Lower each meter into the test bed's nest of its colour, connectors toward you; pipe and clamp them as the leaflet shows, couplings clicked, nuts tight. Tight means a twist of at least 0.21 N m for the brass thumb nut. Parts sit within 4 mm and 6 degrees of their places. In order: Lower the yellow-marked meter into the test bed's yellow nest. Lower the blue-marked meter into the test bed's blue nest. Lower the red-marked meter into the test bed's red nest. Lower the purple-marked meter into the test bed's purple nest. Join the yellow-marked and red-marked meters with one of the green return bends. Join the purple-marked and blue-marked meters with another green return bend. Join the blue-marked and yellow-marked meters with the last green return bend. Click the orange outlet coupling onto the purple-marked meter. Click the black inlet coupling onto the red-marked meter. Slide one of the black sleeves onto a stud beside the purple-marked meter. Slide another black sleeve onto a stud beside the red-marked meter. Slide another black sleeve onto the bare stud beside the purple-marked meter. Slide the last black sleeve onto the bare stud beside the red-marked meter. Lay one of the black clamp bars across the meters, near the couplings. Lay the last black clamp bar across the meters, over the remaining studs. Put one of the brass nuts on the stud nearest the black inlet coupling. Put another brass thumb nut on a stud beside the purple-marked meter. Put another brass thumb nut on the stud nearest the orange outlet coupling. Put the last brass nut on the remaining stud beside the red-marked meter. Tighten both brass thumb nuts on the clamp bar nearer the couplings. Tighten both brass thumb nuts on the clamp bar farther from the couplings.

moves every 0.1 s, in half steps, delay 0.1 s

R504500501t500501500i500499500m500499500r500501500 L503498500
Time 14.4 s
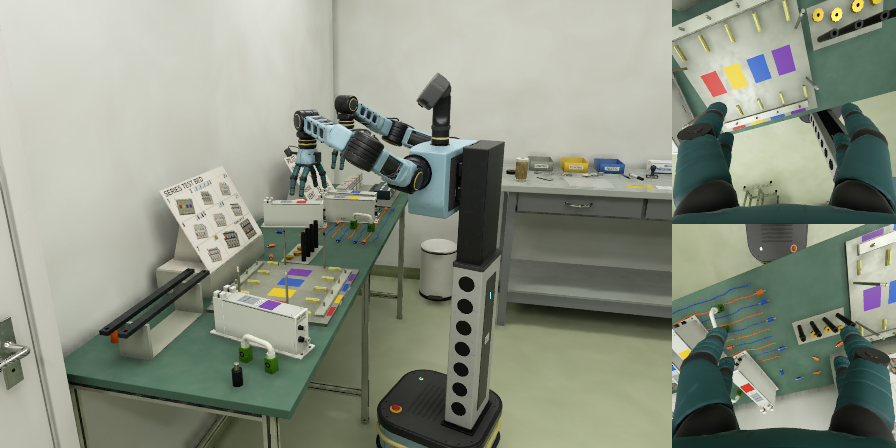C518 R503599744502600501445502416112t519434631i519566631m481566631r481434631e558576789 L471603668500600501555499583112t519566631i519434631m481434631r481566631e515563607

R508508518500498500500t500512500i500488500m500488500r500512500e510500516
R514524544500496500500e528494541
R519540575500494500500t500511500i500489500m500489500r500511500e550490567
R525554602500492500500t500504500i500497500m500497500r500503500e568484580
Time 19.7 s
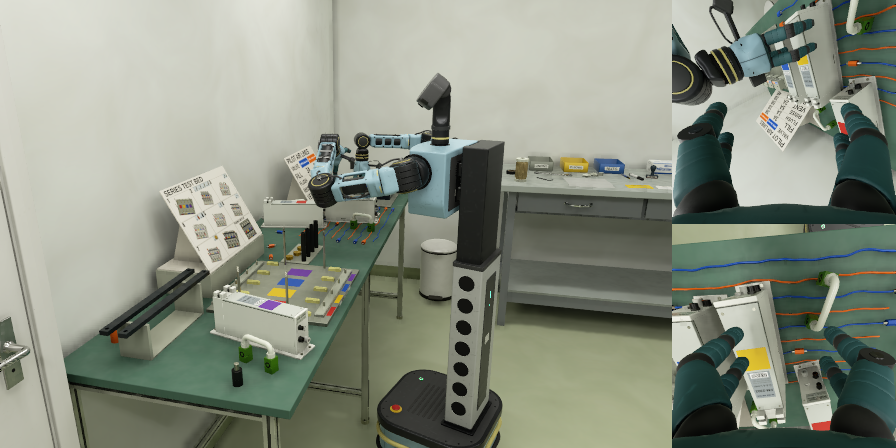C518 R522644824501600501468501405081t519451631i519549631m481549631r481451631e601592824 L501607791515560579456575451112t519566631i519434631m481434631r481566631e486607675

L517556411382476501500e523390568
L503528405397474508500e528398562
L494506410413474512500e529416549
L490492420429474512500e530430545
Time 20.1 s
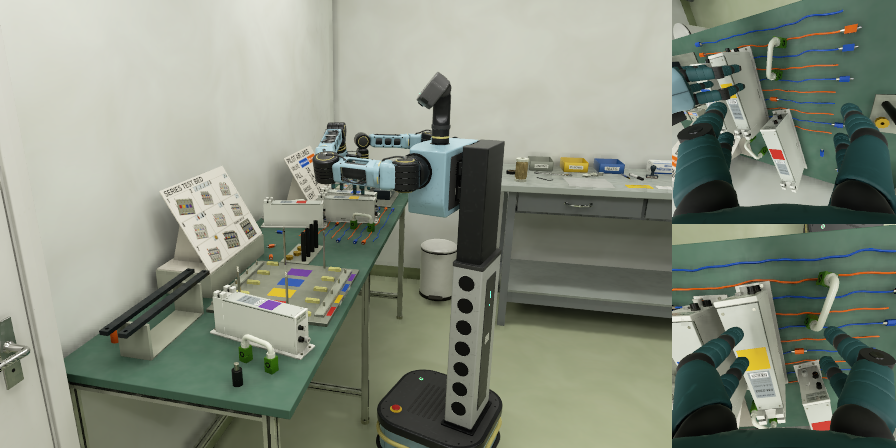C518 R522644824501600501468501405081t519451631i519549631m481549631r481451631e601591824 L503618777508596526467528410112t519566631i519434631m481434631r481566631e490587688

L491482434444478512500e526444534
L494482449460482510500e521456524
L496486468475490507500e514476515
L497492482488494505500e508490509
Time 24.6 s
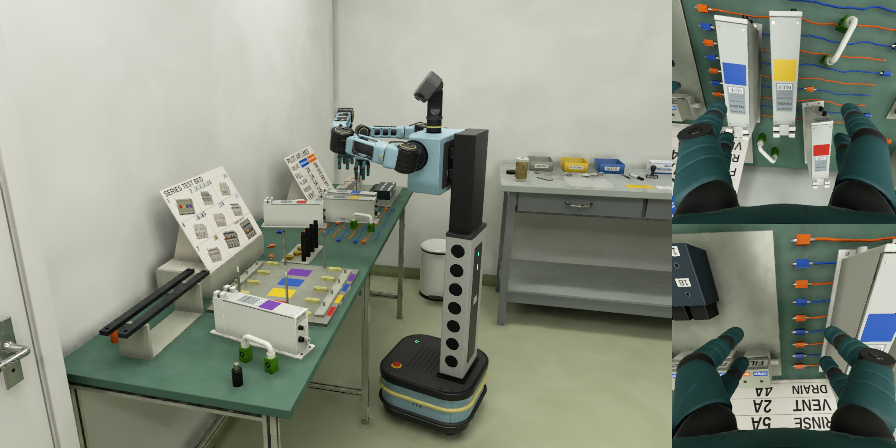C518 R526644900501600501471501404081t519451631i519549631m481549631r481451631e606591903 L508616843500600499481499402112t519566631i519434631m481434631r481566631e502579767

L502592494t500488500i500512500m500512500r500488500
L502612494t500490500i500511500m500511500r500489500
L502622491t500496501i500506501m500506501r500494501
L502622491t500484501i500524501m500524501r500476501e491556489
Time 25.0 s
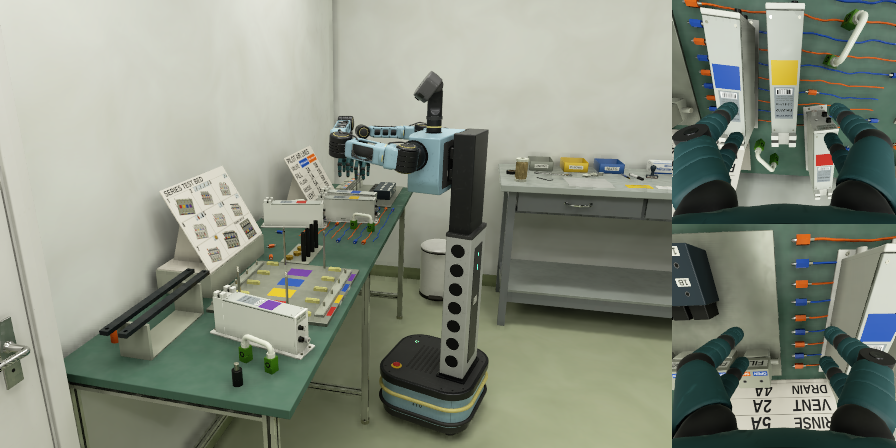C518 R526644900501600501471501404081t519451631i519549631m481549631r481451631e606592903 L508627843500600499481499402090t519553631i519446631m481446631r481554631e501585766

L504616493t500497500i500505500m500505500r500495500e495548493
L504608495t500485500i500523499m500523499r500477499
L502596494t500506498i500491498m500491498r500509498
L501582496t500506499
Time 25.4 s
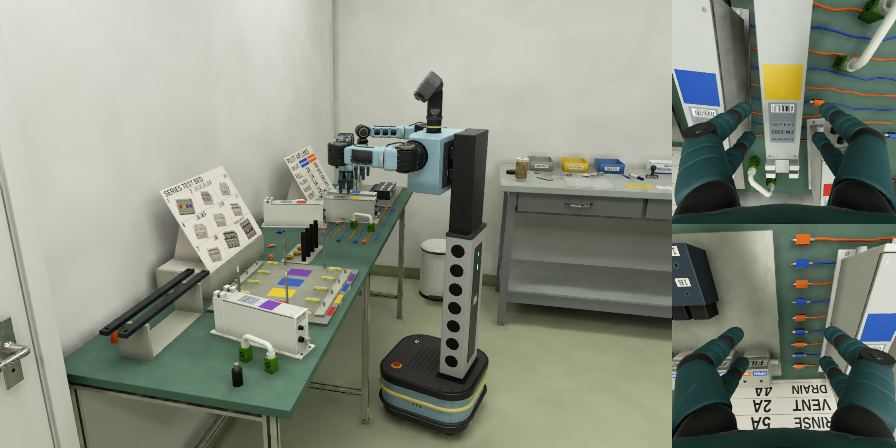C518 R526644900501600501471501404081t519451631i519549631m481549631r481451631e606592903 L509646843500600499481499402067t519543632i519460632m481460632r481540632e500593765

L501556496t500509499
hold
hold
Li500499500m500499500r500501500
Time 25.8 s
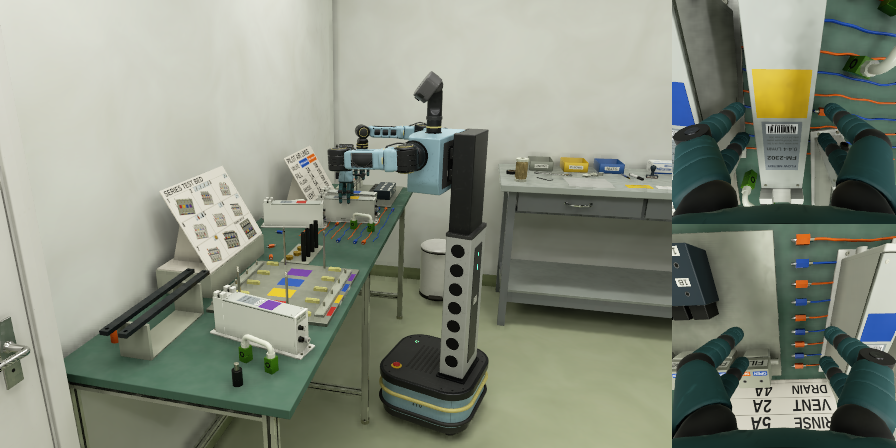C518 R526644900501600501471501404081t519451631i519549631m481549631r481451631e606592903 L509657842500600499481499402081t519549631i519452631m481451631r481548631e500598765

hold
hold
Lt500488500i500513500m500513500r500487500
hold
Lt500488500i500512500m500512500r500488500
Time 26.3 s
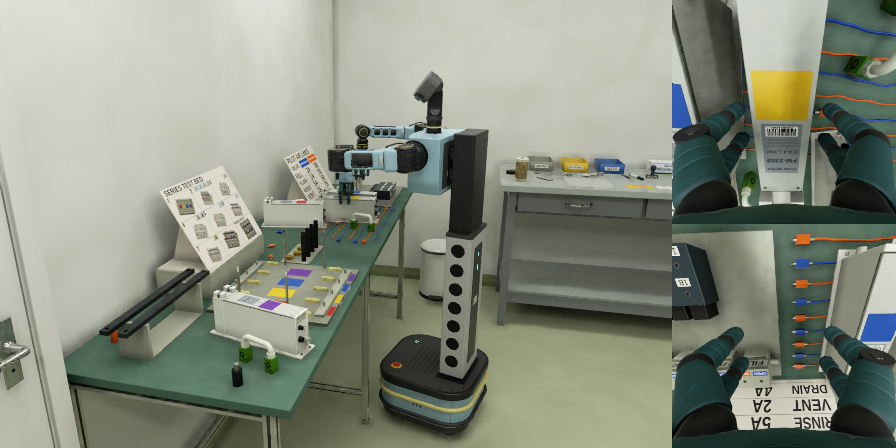C518 R526644900501600501471501404081t519451631i519549631m481549631r481451631e606592903 L509657842500600499481499402072t519544631i519456631m481456631r481544631e500598765

Lt500488500i500512500m500512500r500488500
Lt500497500i500505500m500505500r500495500
Lt500489498i500521497m500521497r500481497
Lt500477493i500538488m500538488r500465488
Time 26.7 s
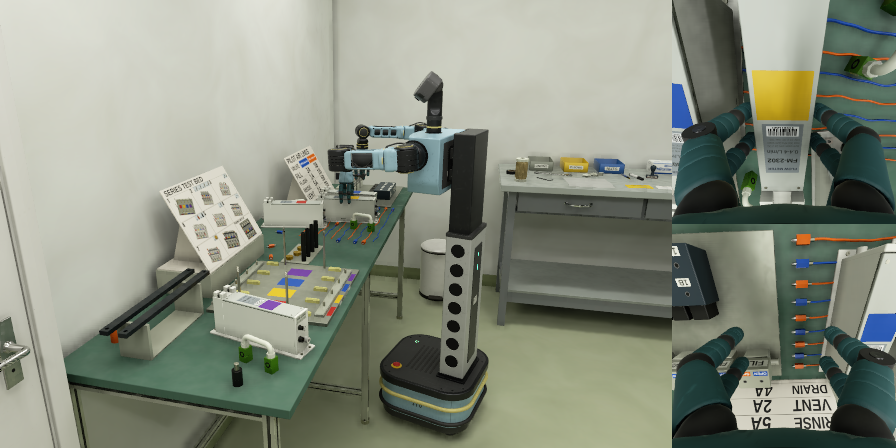C518 R526644900501600501471501404081t519451631i519549631m481549631r481451631e606592903 L509657843500600499481499402052t519533631i519465631m481465631r481533631e500598765

Lt500469489i500549479m500549479r500454479
Li500548478m500548478
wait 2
R485498471 L498464496
R471498442 L498428496
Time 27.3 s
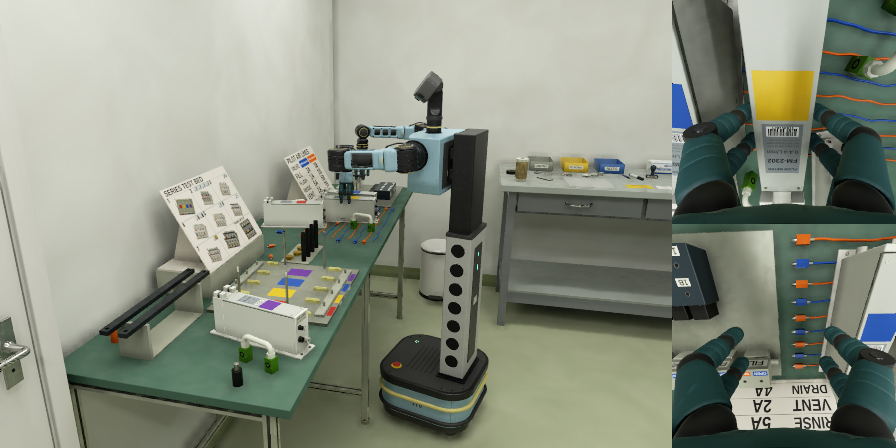C518 R526644900501600501471501404081t519451631i519549631m481549631r481451631e605592903 L509657842500600499480499402051t519532630i519465631m481465631r481532631e500598764

R454496412 L495386493
R446496392 L495360485e497436492
R441496382 L491344471e495432482
R438498382 L481348455e491436468
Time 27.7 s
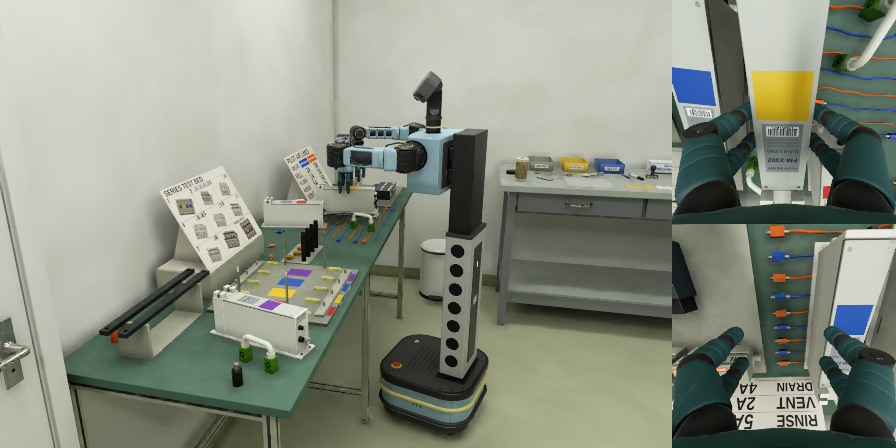C518 R517644886502600501471501404081t519451631i519549631m481549631r481451631e596591900 L507639841501600499481499402051t519532630i519465631m481465631r481532631e499590763

R443498392 L464366432e485446444
R450498408 L448394410e479462423
R467498437 L437430392e476478405
R483498464 L432460383e479492394
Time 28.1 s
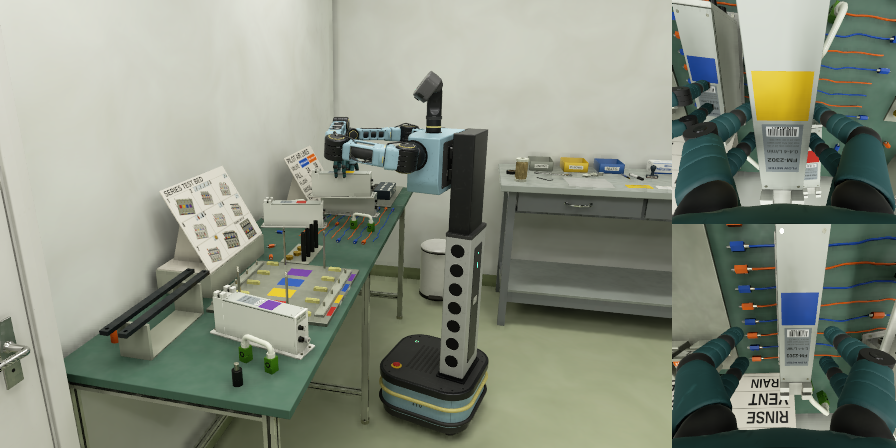C518 R509644871502600501471501404081t519451631i519549631m481549631r481451631e585591894 L500622829501600499480500402051t519532630i519465631m481465631r481532631e496583752

L438486388e483504398
L448500404e490510411
R504498498 L467504434e495510442
Le498504472
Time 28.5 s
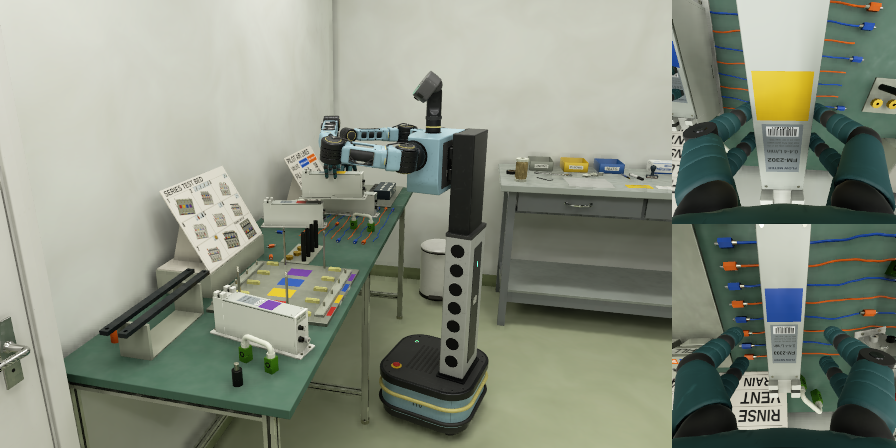C518 R508644869501600501471501404081t519451631i519549631m481549631r481451631e584591894 L492622815501600500481500402051t519532630i519465631m481465631r481532631e494584740

hold
hold
L504492498
hold
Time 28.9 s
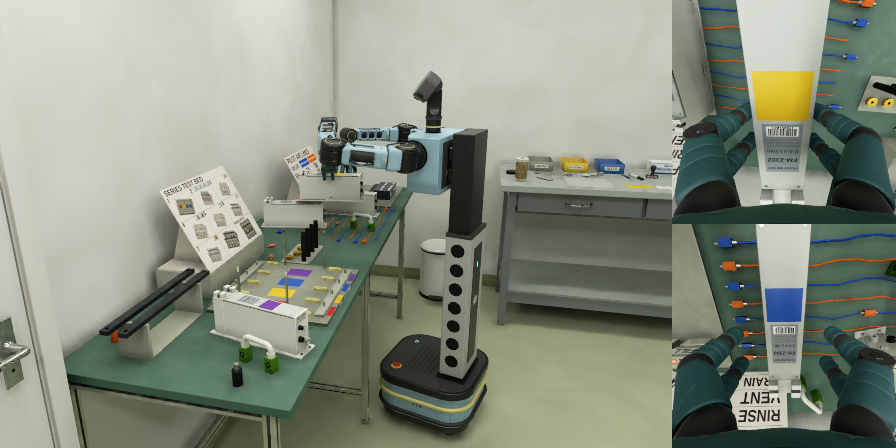C518 R508644869501600501471501404081t519451631i519549631m481549631r481451631e584591894 L490623812501600499481499402051t519532630i519465631m481465631r481532631e493585736

hold
hold
R504498498
R507496498 L506490500
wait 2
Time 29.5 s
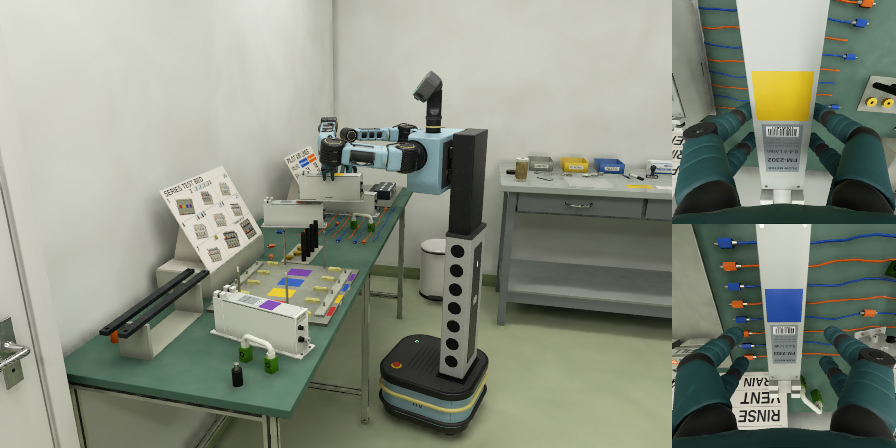C518 R508644869501600501471501404081t519451631i519549631m481549631r481451631e584591894 L490623812501600499481499402051t519532630i519465631m481465631r481532631e493585736

hold
hold
R504530498
R503562497
R503588497
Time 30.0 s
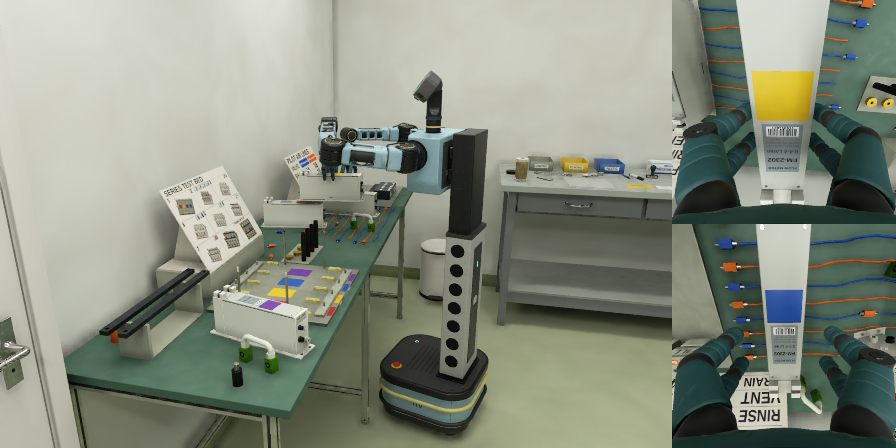C518 R508645869501600501471501404081t519451631i519549631m481549631r481451631e584593894 L491623812501600499481499402051t519532630i519465631m481465631r481532631e493585736

R501588498
R503564500
R504536498
R504512498
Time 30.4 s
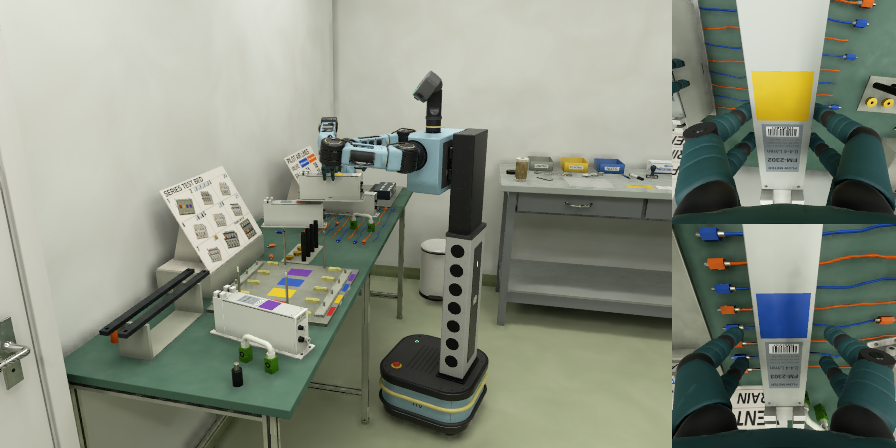C518 R508658869502600501471501404081t519451631i519549631m481549631r481451631e584598893 L490623812501600499481499402051t519532630i519465631m481465631r481532631e493585736

R504502498502502501500
Re494492498
hold
hold
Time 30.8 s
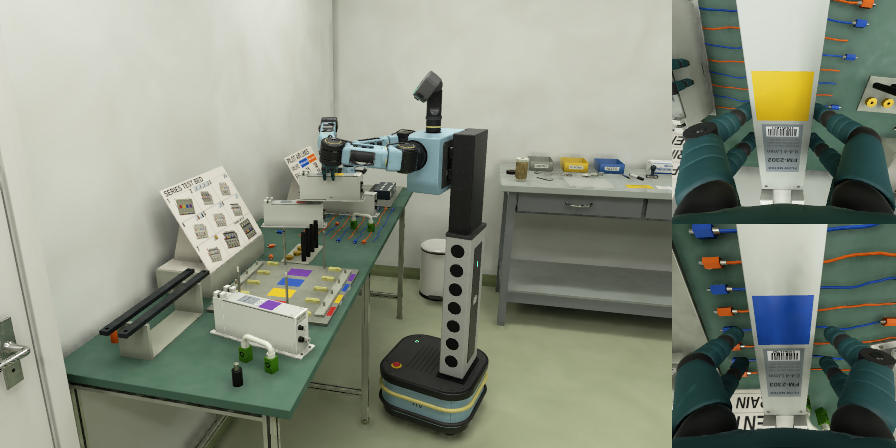C518 R508659869501600501471502404081t519451631i519549631m481549631r481451631e584597893 L491623812501600499481499402051t519532630i519465631m481465631r481532631e493585736

hold
hold
Rt500505500i500494500m500494500r500506500
Rt500511500i500488500m500488500r500512500
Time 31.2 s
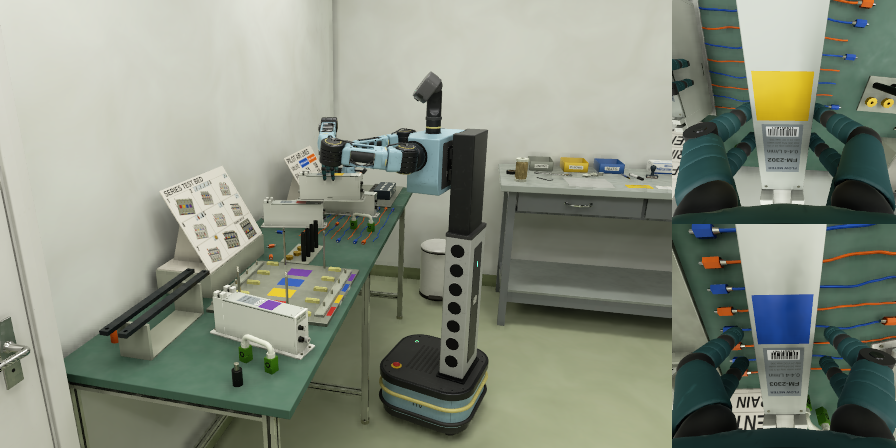C518 R508659869501600501470502404081t519451631i519549631m481549631r481451631e584597893 L491623812501600499481499402051t519532630i519465631m481465631r481532631e493585736

Rt500511500i500488500m500488500r500512500
Rt500511500i500488500m500488500r500512500
Rt500511500i500488500m500488500r500512500
Rt500504500i500494500m500494500r500506500
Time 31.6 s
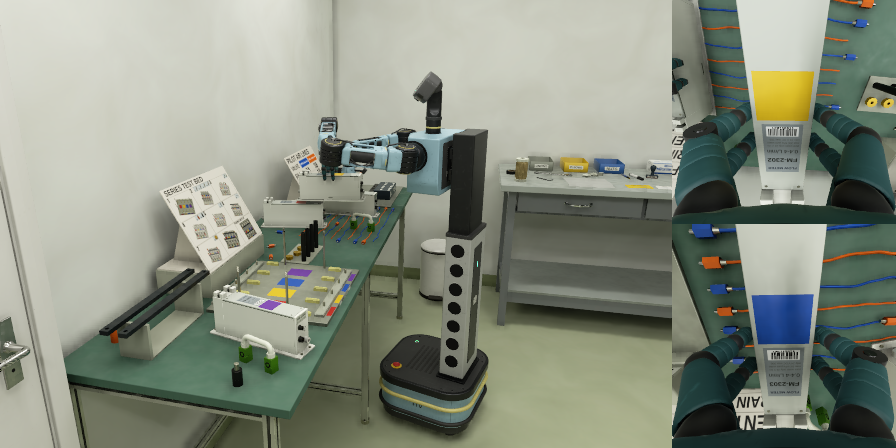C518 R508659869501600501470502404056t519464631i519536631m481536631r481464631e584597893 L491623812501600499481499402051t519532630i519465631m481465631r481532631e493585736

Rt500515497i500476495m500476495r500524495
Rt500527491i500459484m500458484r500541484
Rt500533488i500451477m500451477r500549477
hold
R504498498
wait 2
R503468500500504500500 L489486470502504501500
R503436503500512500500 L475480441502508501500e502496449
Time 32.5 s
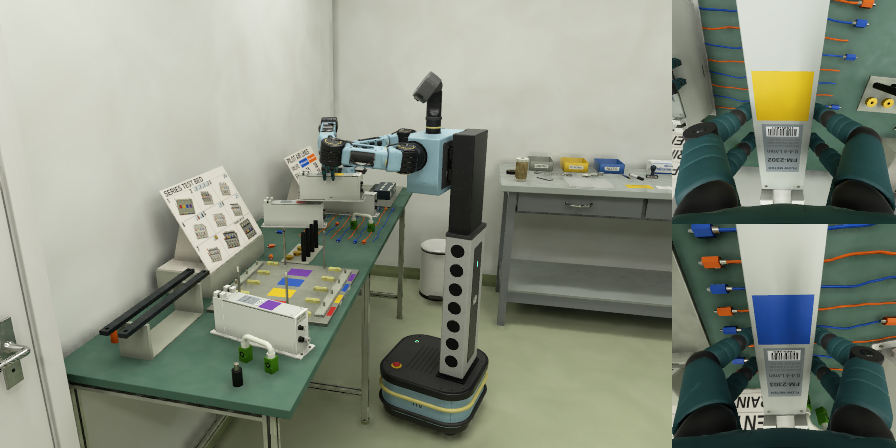C518 R508659869501600501471501404051t519467631i519534631m481534631r481467631e584597894 L491623812501600499481499402051t519532630i519465631m481465631r481532631e493585736

R498404511500538500500 L458474405502512501500e506496420
R494384516502566501500 L452470384500516503500e511498409
R493376523502590501500 L449468370499516502500e517502401
R491382529502602501500 L447468369499518502500e523500403
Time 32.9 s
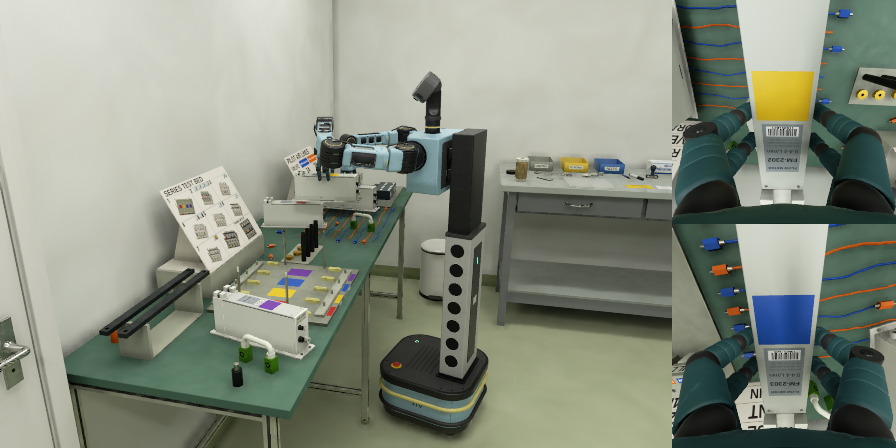C518 R508650871502600501456501410051t519467630i519534631m481534631r481467631e584593894 L485621802500600500475500403051t519532630i519465631m481465631r481532631e494585725

R491388532502606501500 L444470369499516502500t500472491e528504407
R491398532500606500500 L444470372499518502500e530504417
R493410529502594501500 L444468369499516502500e532506424
R496424523502580501500 L444468369499516502500e534500431
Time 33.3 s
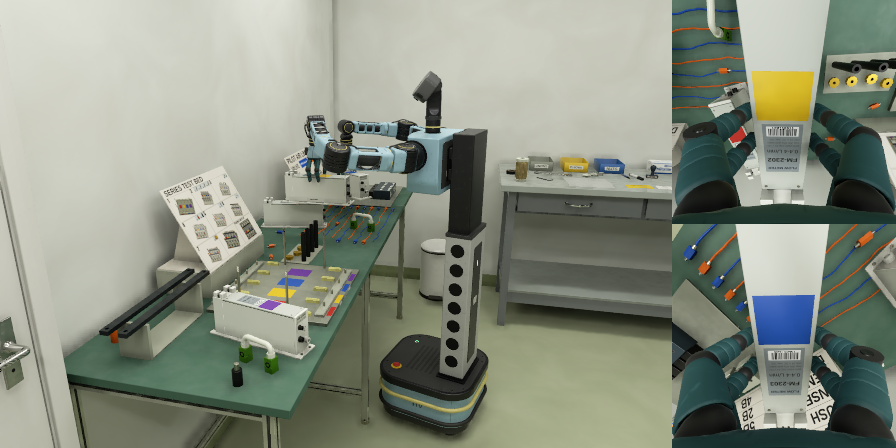C518 R506631878502600500412502453051t519467630i519534631m481534631r481467631e583585892 L475617779500600500465500406051t519532630i519465631m481465631r481532631e500586706

R500446516502552501500 L447468369499516502500e535502435
R502466507 L446468370499518502500e532498448
L444468372499518502500e528504456
L445468375499518502500e526498464
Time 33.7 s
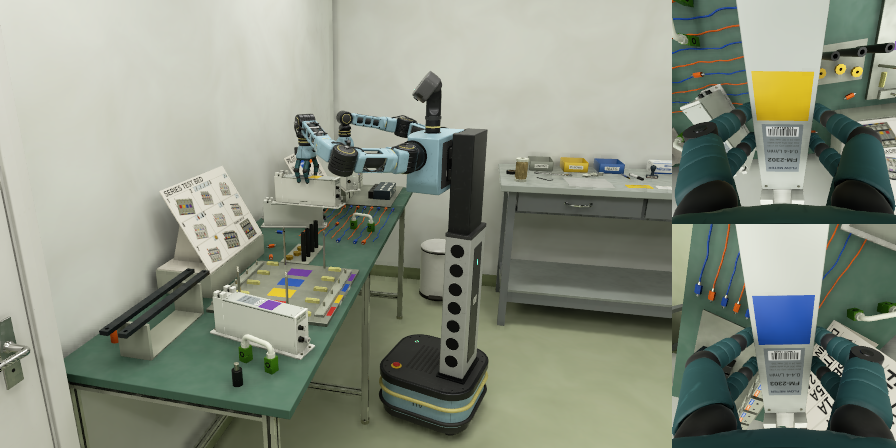C518 R505625881502600499402502479051t519467630i519534631m481534631r481467631e582582891 L467614761500600500458500409051t519532630i519465631m481465631r481532631e504586698

L451470389499514502500
L459474404499512502500
L476478436
L489484464
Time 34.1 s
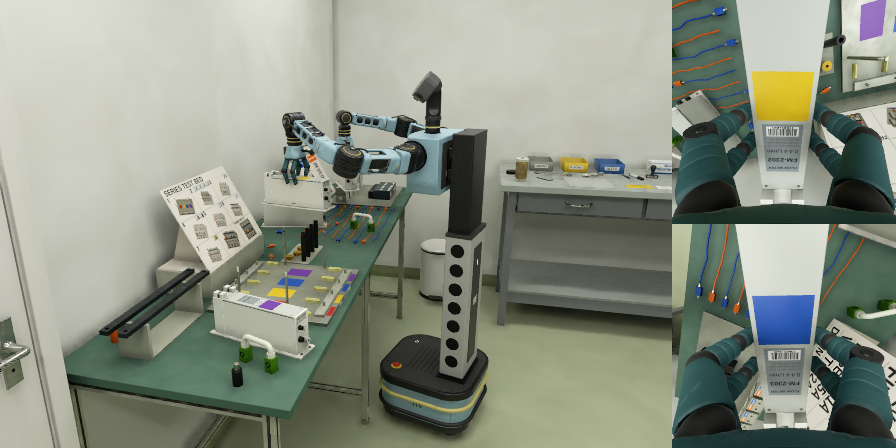C518 R505624881502600499402502480051t519467630i519534631m481534631r481467631e582582891 L458611743500600500450500413051t519532630i519465631m481465631r481532631e508587693

hold
hold
hold
hold
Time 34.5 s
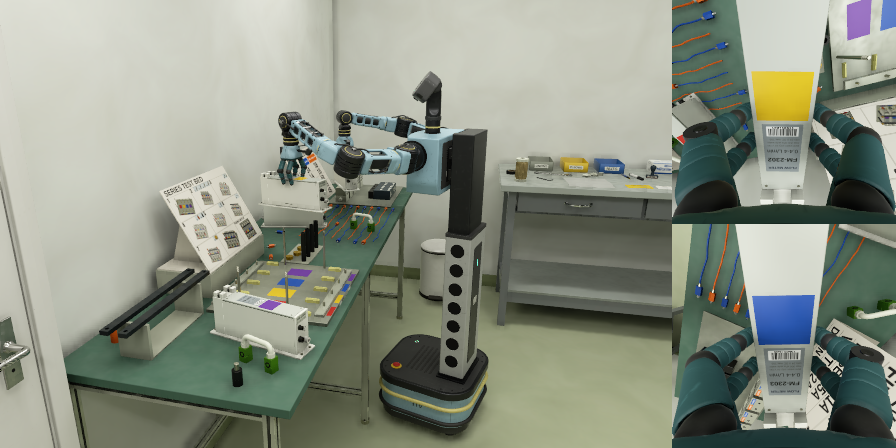C518 R505624881502600499402502480051t519467630i519534631m481534631r481467631e582582891 L456610739500600499448499414051t519532630i519465631m481465631r481532631e509587692

hold
hold
L509488502
hold
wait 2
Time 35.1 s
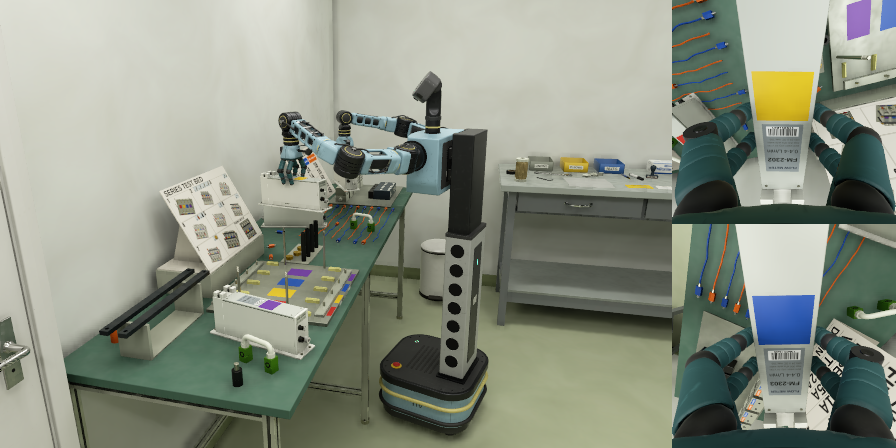C518 R505624881502600499402502480051t519467630i519534631m481534631r481467631e582582891 L456610739500600499449499414051t519532630i519465631m481465631r481532631e509587692

L508488499
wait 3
B499503503
B497512510
B494525522
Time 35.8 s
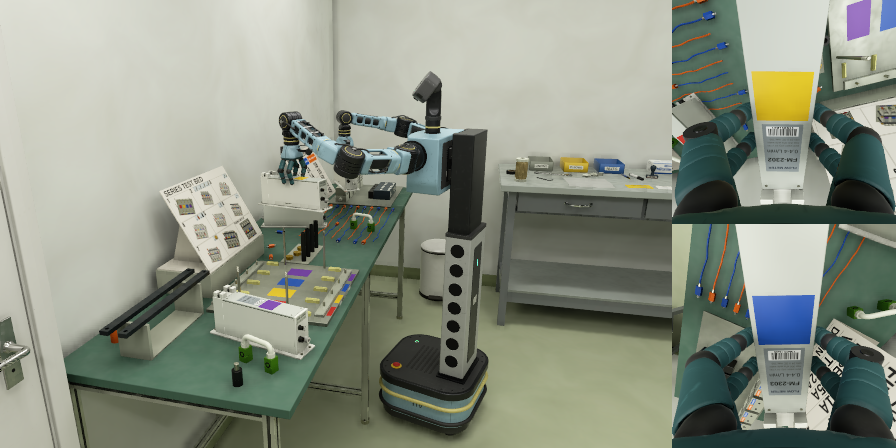C518 R505625881502600499402502479051t519467630i519534631m481534631r481467631e580582889 L456610738500600499449499414051t519532630i519465631m481465631r481532631e509587689

R505486488502502501500 B490537533
B487547542
B485554547
R507488492 B485556550
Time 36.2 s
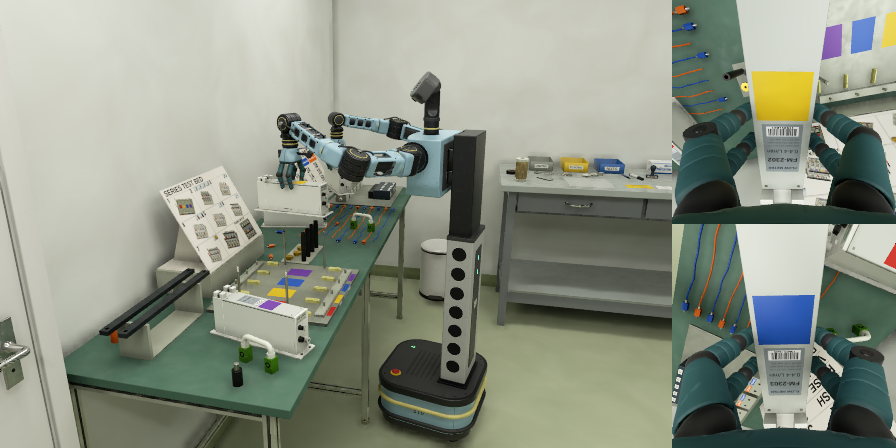C518 R491624854502600499404502471051t519467630i519534631m481534631r481467631e563582868 L456610707500600499458499409051t519532630i519465631m481465631r481532631e515587661

B485554549
B486549544
Rt500530490i500452477 B489541536
B492530526
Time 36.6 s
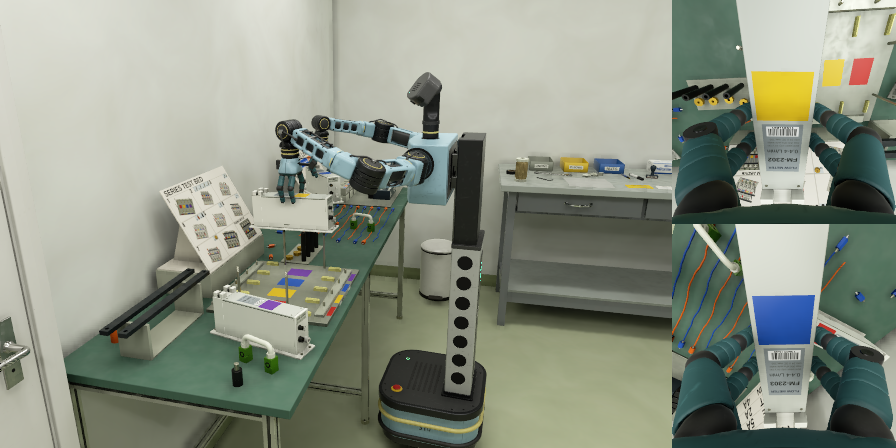C518 R477624818502600500409502460051t519467630i519534631m481534631r481467631e550582847 L461610669501600499469500405051t519532630i519465631m481465631r481532631e523586636

B496517515
hold
hold
hold
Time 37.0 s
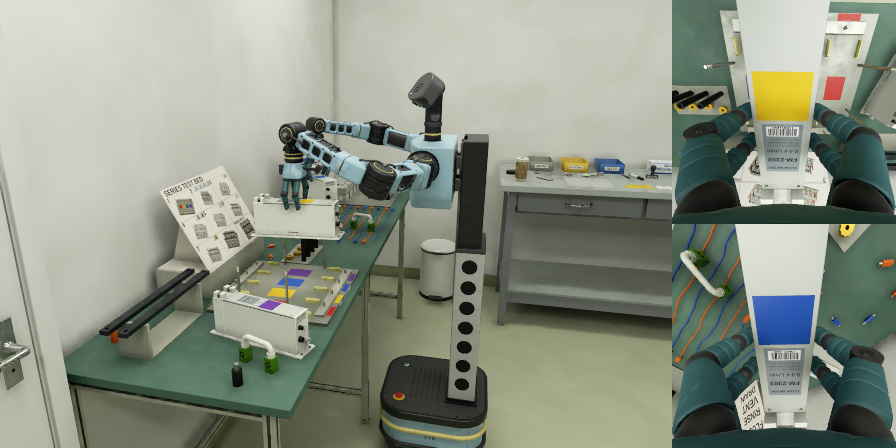C518 R473624804502600500411502455051t519467630i519534631m481534631r481467631e544582836 L464610653501600499474499403051t519532630i519465631m481465631r481532631e527586624

hold
hold
hold
hold
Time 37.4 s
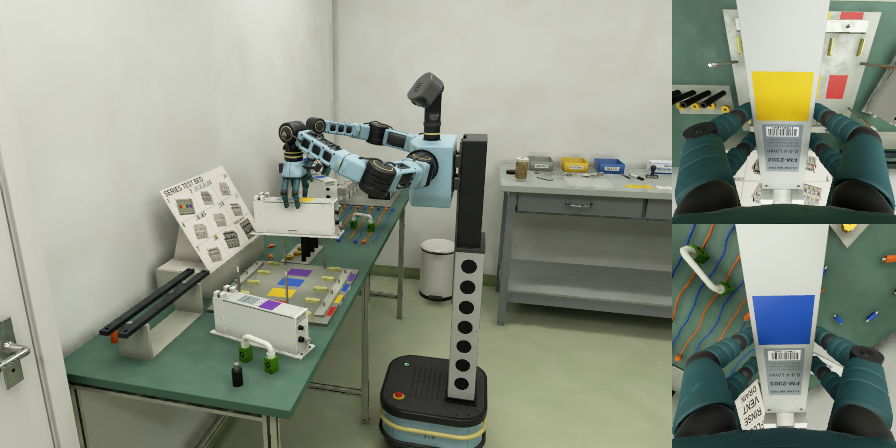C518 R473624805502600500411502455051t519467630i519534631m481534631r481467631e544582835 L464610655501600499474499404051t519532630i519465631m481465631r481532631e528587623

hold
hold
R507490504 L499512492
R507488498 L491538474
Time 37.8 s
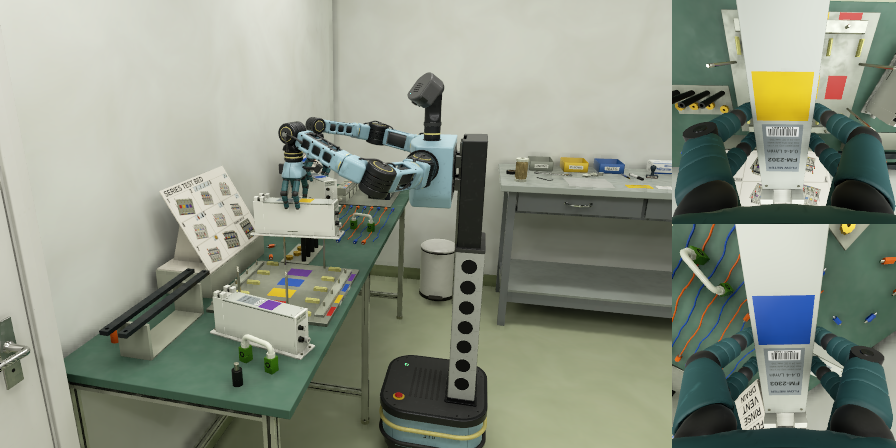C518 R473624805502600500411502455051t519467630i519534631m481534631r481467631e544582835 L464610655501600499474499404051t519532630i519465631m481465631r481532631e528587623

L481566457500500503500
L477582451
L472590449502500504500
L471594448
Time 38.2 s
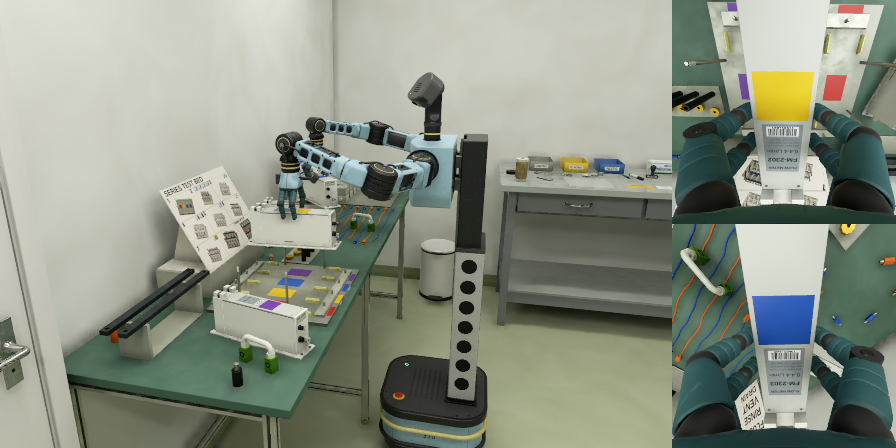C518 R473624804502600500411502455051t519467630i519534631m481534631r481467631e544582835 L460621648500600499474500404051t519532630i519465631m481465631r481532631e530590622

L469594447
L471592445500500506500
L475580449
L481566457
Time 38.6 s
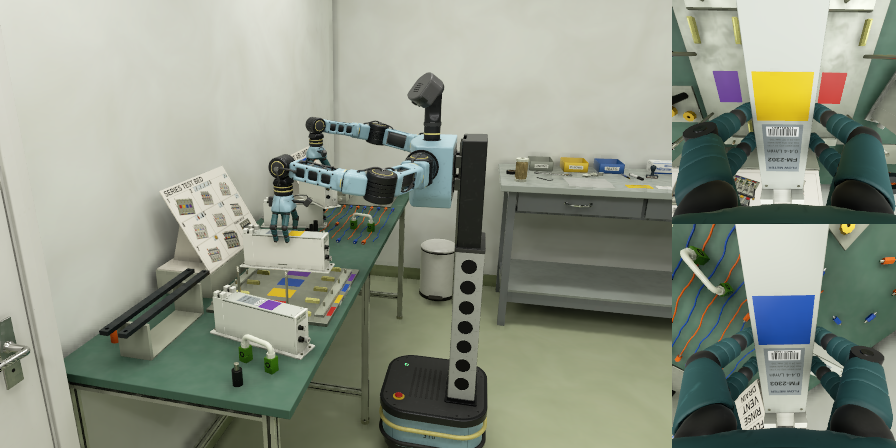C518 R473624805502600500411502455051t519467630i519534631m481534631r481467631e544582835 L455638640499600500473500404051t519532630i519465631m481465631r481532631e529593622

L490538472
hold
hold
hold
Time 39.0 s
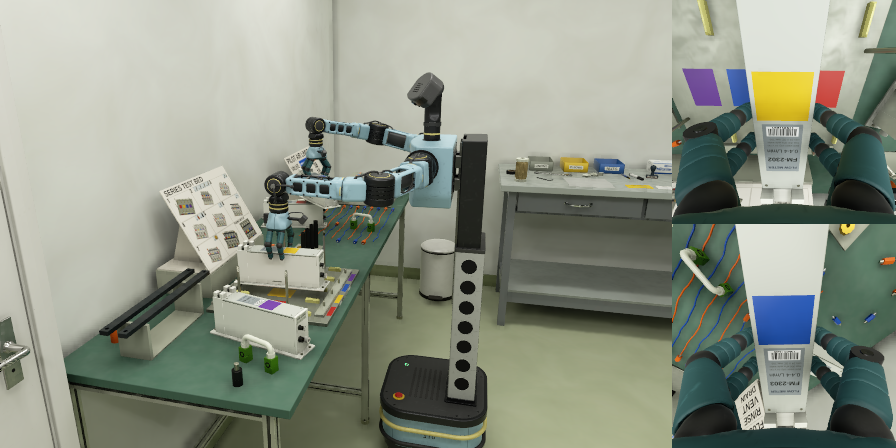C518 R473624804502600500411502455051t519467630i519534631m481534631r481467631e544582835 L452646635498600500473500404051t519532630i519465631m481465631r481532631e529594622

hold
hold
L506508500500502503500
L504526498
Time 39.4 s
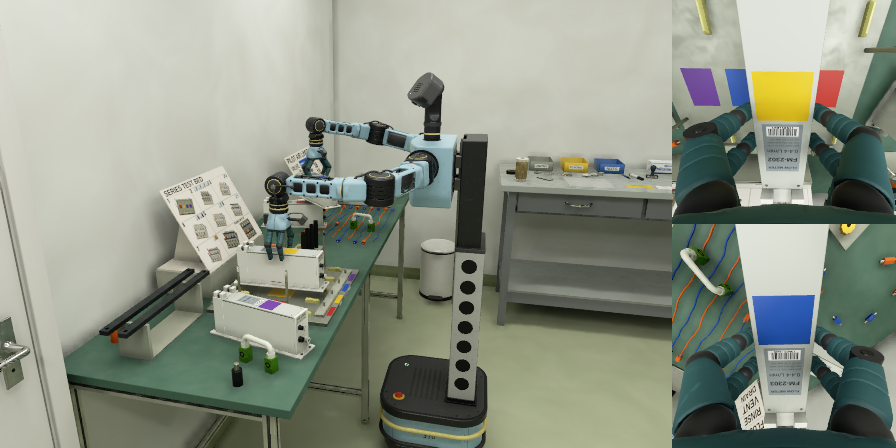C518 R473624804502600500411502455051t519467630i519534631m481534631r481467631e544582835 L452646635498600500473499404051t519532630i519465631m481465631r481532631e529594622

L504538498
L506538500
L504524501
L506508502
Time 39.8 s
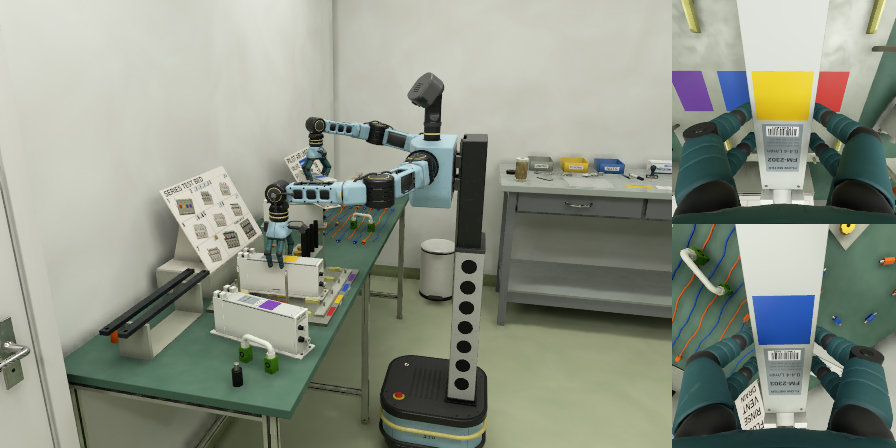C518 R473624804502600500411501455051t519467630i519534631m481534631r481467631e544582835 L452653635497600500473499404051t519532630i519465631m481465631r481532631e529595622

hold
hold
hold
hold
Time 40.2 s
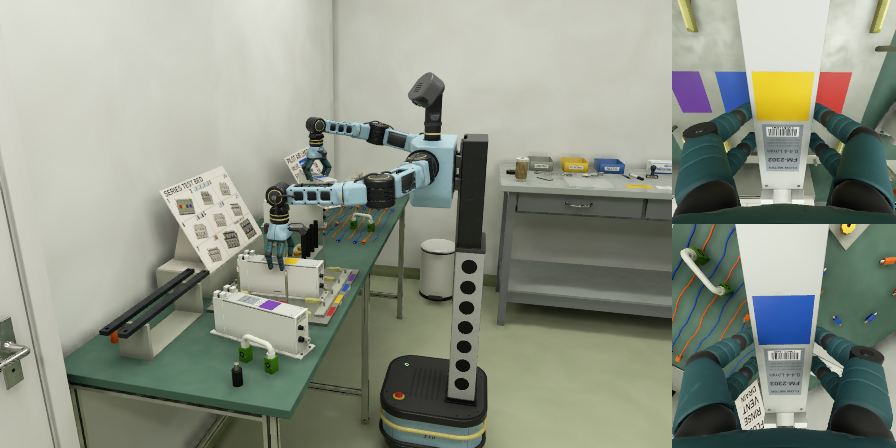C518 R473624804502600500411502455051t519467630i519534631m481534631r481467631e544582835 L452654635497600500473499404051t519532630i519465631m481465631r481532631e529595622

R506464502 L504500501500500500500t500479495i500538486m500538486r500465487
R507440504 L504496501t500493499i500514498m500514498r500487498
R507422504 L504474501t500501500i500499500m500499500r500501500
R507424504 L504448501t500503500i500497500m500497500r500503500
R506442502 L504416501t500504500i500495500m500495500r500504500
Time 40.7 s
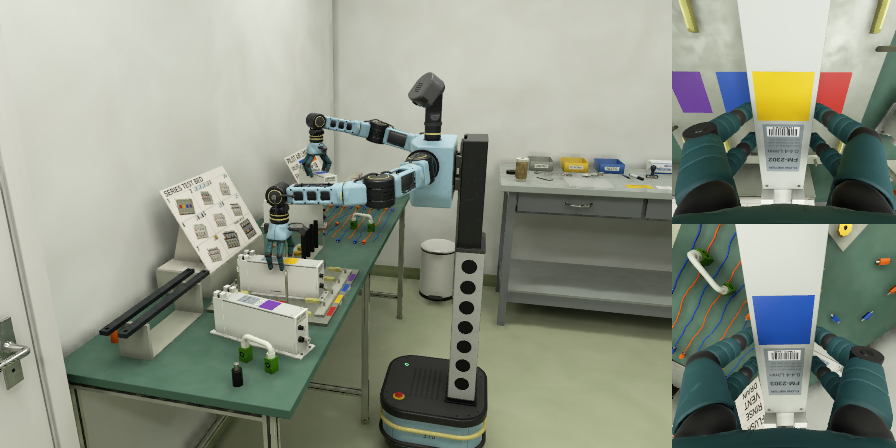C518 R473618805502600500411501455051t519467630i519534631m481534631r481467631e544580834 L452654635498600500473500404053t519534631i519464631m481464631r481534631e529595622

R509462502 L507396501t500509500i500492500m500492500r500509500
Re497492492 L507400501t500507500i500495500m500494500r500508500e489476506
L504416501m500497500r500505500
L503444500
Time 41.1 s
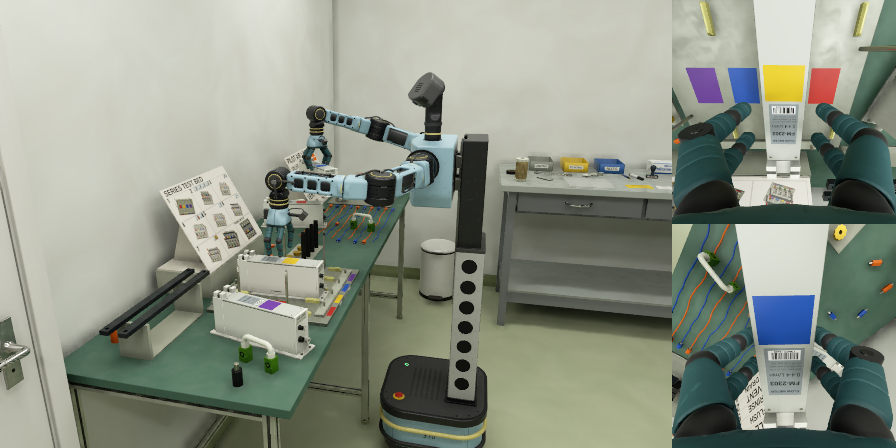C518 R474612805502600500411501455051t519467630i519534631m481534631r481467631e544577833 L452638635497600500473499404068t519542631i519457631m481457631r481542631e529592622

L503468500
hold
hold
hold
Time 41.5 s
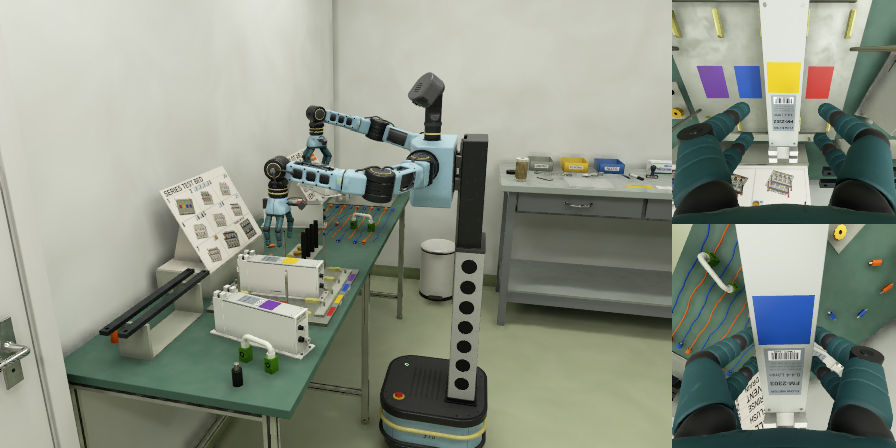C518 R474612805502600500411502455051t519467630i519534631m481534631r481467631e544577833 L452633635498600500473500404069t519542631i519457631m481457631r481542631e528591623

Lt500500501
hold
hold
L503498500
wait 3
B500500501
B500503509
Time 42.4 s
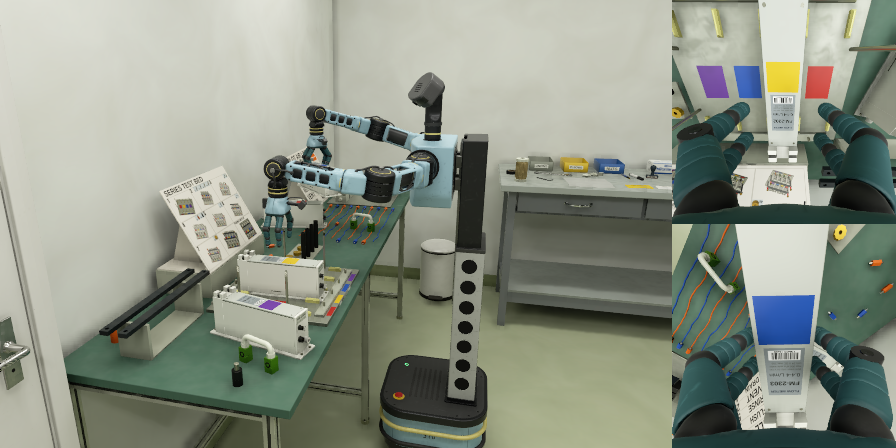C518 R474612805502600500411501455051t519467630i519534631m481534631r481467631e544577833 L452633635498600500473500404069t519542631i519457631m481457631r481542631e528591623

B501507523
B502511540
R502490491 B502515555
B502519565
